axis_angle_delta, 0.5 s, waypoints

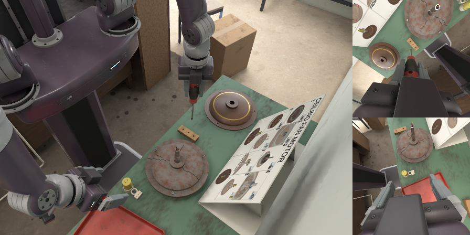R 369 -182 206, 4 57 -82, 100 -7 0, 94. L 365 184 250, 0 1 -100, -80 -61 0, 33. Base. Camera 676 -288 865, -38 47 -80, 78 63 0

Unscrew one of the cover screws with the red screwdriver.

right position: 0.0 0.0 0.0
left position: -1.9 -4.9 0.0; rotation: -0.01 0.00 -1.00 45.2; gripper: 2.3
base: 0.0 0.0 0.0
